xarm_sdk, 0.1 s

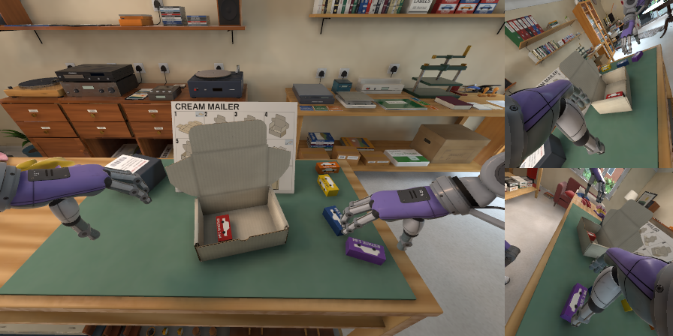R 412 -256 930, 2 7 -100, 33 94 7, 95, tips 15 -8 124, 21 102 125, 4 102 125, -12 103 122. L 409 246 1006, 16 -18 -97, -66 71 -25, 84, tips 15 3 124, 21 -96 125, 4 -96 125, -12 -96 122. Base. Head 0 38. Camera 183 0 1293, 79 0 -62, 0 -100 0
right.set_servo_cartesian([412.4, -255.9, 930.0, 176.0, -0.1, 161.0])
right.set_gripper_position(845)
right.move_thumb(15.2, -8.2, 124.0)
right.move_index(20.6, 102.2, 125.1)
right.move_middle(4.4, 102.3, 125.2)
right.move_ring(-12.4, 103.0, 122.0)
left.set_servo_cartesian([409.0, 246.4, 1006.3, -165.8, -0.1, -137.4])
left.set_gripper_position(740)
left.move_thumb(14.8, 2.5, 124.4)
left.move_index(21.1, -96.2, 125.4)
left.move_middle(4.0, -95.8, 125.4)
left.move_ring(-12.1, -95.9, 122.0)
base.move(0.0, 0.0, 0.0)
head.move(0.1, 38.0)

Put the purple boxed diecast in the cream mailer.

right.set_servo_cartesian([405.5, -259.8, 905.4, 176.1, -0.1, 160.5])
right.move_thumb(15.1, -8.4, 123.9)
right.move_index(20.6, 102.1, 124.8)
right.move_middle(4.4, 102.0, 125.9)
left.set_servo_cartesian([409.2, 246.6, 1006.2, -165.8, -0.1, -137.4])
left.set_gripper_position(741)
left.move_thumb(14.8, 3.1, 124.4)
left.move_index(21.1, -96.1, 125.5)
left.move_middle(4.0, -95.7, 125.3)
left.move_ring(-12.1, -96.1, 122.0)
base.move(-0.1, 0.1, 0.0)
head.move(-0.1, 38.0)
